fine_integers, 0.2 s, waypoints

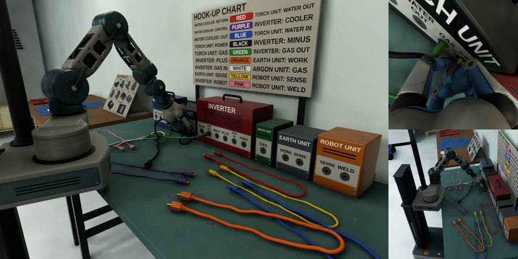R 552 343 54, 58 13 -81, 23 -97 1, 18, tips 0 -16 157, -14 0 124, 0 21 160, 24 0 96. Base. Camera 138 -742 391, 37 88 -28, 92 -39 -2
55225,34318,5379,-29055,-3434,-9497,1788,0,-1567,15725,-1393,0,12449,0,2121,15977,2364,0,9556,0,0,0

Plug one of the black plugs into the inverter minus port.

55609,34565,5472,-29057,-3306,-9583,309,0,-1417,15676,-1517,0,12210,0,989,15441,2341,0,9828,-2,2,-1
